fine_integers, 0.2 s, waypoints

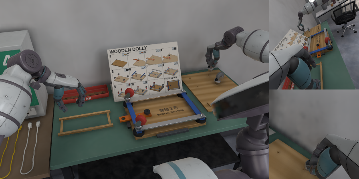R 1002 -433 103, 0 0 -100, 100 4 0, 19, tips 22 37 153, 30 76 155, 6 78 154. L 658 432 213, 0 0 -100, -34 94 0, 42, tips 21 -27 153, 29 -90 155, 5 -89 155. Base. Camera -89 341 771, 80 -19 -57, -25 -97 -3
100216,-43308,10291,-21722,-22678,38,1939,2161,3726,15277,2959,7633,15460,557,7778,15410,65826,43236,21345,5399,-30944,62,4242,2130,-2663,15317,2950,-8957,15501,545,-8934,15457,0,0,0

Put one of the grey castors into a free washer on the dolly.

100102,-43013,14091,-21323,-23053,38,444,2458,6362,14316,2900,5742,14775,615,6921,15053,65778,43252,21374,5401,-30949,65,4207,2113,-2703,15317,2947,-8933,15429,549,-8966,15455,6,-1,1
